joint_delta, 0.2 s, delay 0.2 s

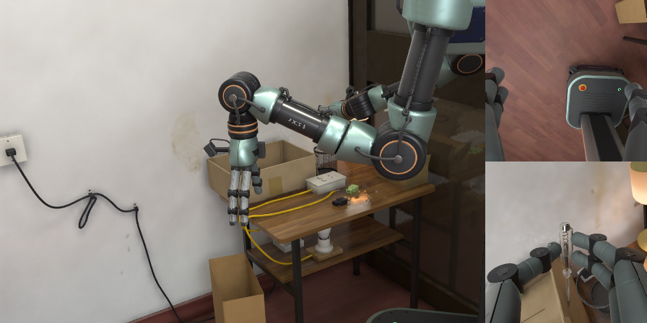R joints -24 30 90 -54 -48 -137, 398 -588 222, 58 -74 -35, -80 -41 -44, 10, tips 0 -14 145, 12 13 146, -12 13 146. L joints 6 0 109 0 -115 90, 433 237 281, 0 0 -100, 0 -100 0, 126, tips 0 75 145, 12 -74 147, -12 -74 147. Torso joints 674. Camera 101 1259 781, 29 -89 -36, -96 -28 -8

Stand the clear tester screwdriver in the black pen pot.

R476519452293604483490t500504498i500497499m500497499
